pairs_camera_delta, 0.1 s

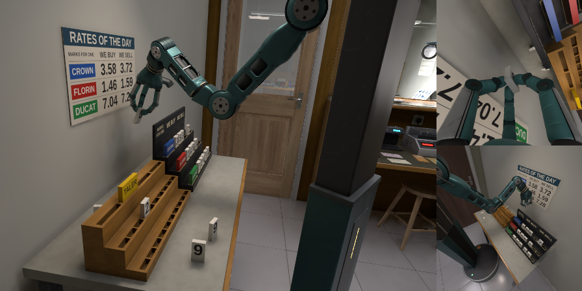R -287 -132 1014, -40 88 25, 28 37 -89, 12, tips 0 -13 150, 16 9 152, -10 6 150. Base. Camera 503, 7 -95 -31

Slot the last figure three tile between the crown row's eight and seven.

position x=-14 y=-38 z=+49 rotation rx=-1.8 ry=-2.8 rz=+3.3 grip=-12 thumb thumb_x=+0 thumb_y=+3 thumb_z=-1 index index_x=-12 index_y=-7 index_z=-5 middle middle_x=+6 middle_y=-3 middle_z=-3 | base forward=+0 left=+0 turn_left=+0.0
